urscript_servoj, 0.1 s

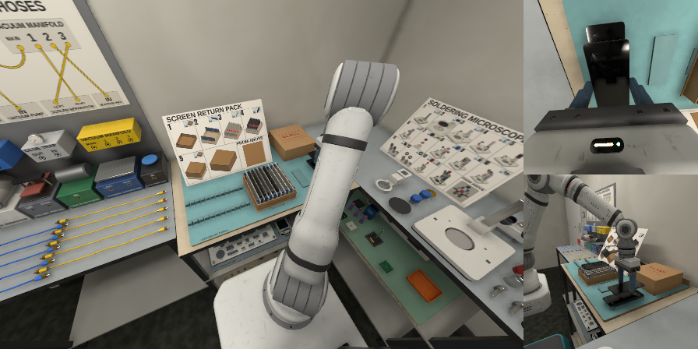R joints 45 28 98 0 54 -44, 446 -378 78, 0 0 -100, 0 100 0, 67. Torso joints 380. Base. Head -23 46. Camera -2 119 612, 64 -27 -72, -39 -92 0
servoj([0.7773, 0.4802, 1.7170, 0.0055, 0.9452, -0.7757])
rq_move(99)
set_torso([0.380])
set_base([0.000, 0.000, 0.0000])
set_head([-0.3994, 0.8094])

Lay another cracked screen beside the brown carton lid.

servoj([0.7738, 0.4478, 1.6822, 0.0052, 1.0130, -0.7586])
rq_move(113)
